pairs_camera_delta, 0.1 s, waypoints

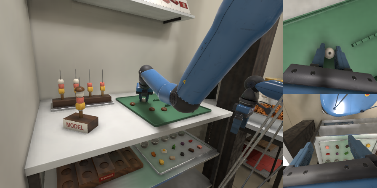R 476 166 704, -11 94 31, -78 11 -61, 94. L 14 31 905, -5 64 77, 100 6 2, 28. Camera 1129, 6 -96 -26

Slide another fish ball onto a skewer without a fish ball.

R: position x=+0 y=+0 z=+0 rotation rx=+0.3 ry=+0.0 rz=+0.3 | L: position x=+0 y=-6 z=-1 grip=-6
